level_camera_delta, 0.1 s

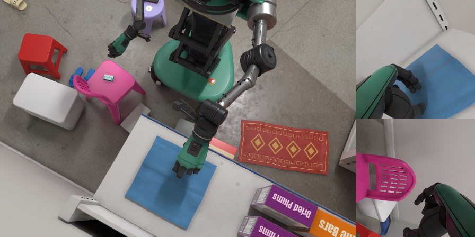R -333 1612 854, -77 61 17, -22 1 -98, 34, tips 15 13 125, 15 80 126, 7 43 74, -10 40 66, -21 39 60. L 33 1030 147, -10 97 -20, 45 22 86, 26, tips 16 -26 124, 24 -67 125, 6 -68 125, -10 -40 66, -22 -39 60. Camera 2189, 2 96 28, 100 -2 0

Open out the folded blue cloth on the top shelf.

R500500500500500500501i500501500m500500500r500500500l500500500 L500505500500500500501t499500500m500500500r500500500l500500500
